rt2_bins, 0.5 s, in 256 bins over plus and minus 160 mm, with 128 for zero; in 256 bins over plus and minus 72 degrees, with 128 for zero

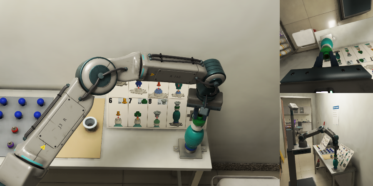R 424 -552 234, 1 -2 -100, 17 98 -2, 22. Camera -250 -291 1188, 63 -4 -77, -2 -100 4

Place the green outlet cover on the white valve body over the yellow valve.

0 129 128 123 128 127 55 255
